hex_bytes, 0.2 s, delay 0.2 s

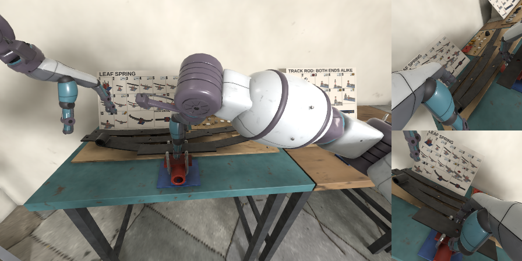R -58 288 380, -15 99 -1, -8 0 100, 38, tips 22 26 153, 29 85 154, 6 85 155. L -311 198 410, 0 100 0, -35 0 -94, 119, tips 21 14 152, 30 -130 154, 6 -130 154. Base. Head -4 31. Camera 402, 0 52 86, 100 0 0

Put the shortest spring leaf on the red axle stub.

7FF7FD810800800800CCD800800800800800800800800800800800800800800800000800800800800800800800800800800800800800800
